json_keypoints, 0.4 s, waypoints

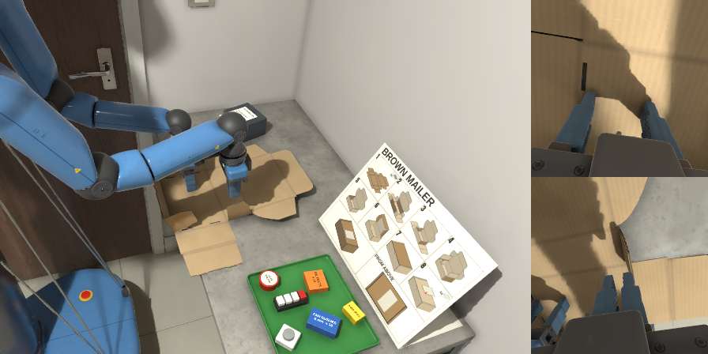R 564 -93 920, 8 7 -99, 1 -100 -7, 10. L 480 87 816, 11 0 -99, -1 -100 0, 56. Base. Camera 282 -887 1726, 32 68 -66, 93 -35 9
{"right": {"points": [554.2, -101.4, 1039.3, 564.1, -78.0, 921.0, 564.4, -108.3, 919.0]}, "left": {"points": [466.3, 87.2, 935.4, 479.0, 49.1, 816.2, 480.0, 124.8, 816.1]}, "base": [0.0, 0.0, 0.000]}

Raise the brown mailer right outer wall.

{"right": {"points": [505.4, -120.9, 1037.8, 525.5, -100.5, 920.9, 525.7, -120.8, 919.1]}, "left": {"points": [465.0, 88.2, 925.5, 475.7, 50.1, 806.0, 477.1, 126.0, 806.1]}, "base": [0.2, -0.2, -0.001]}
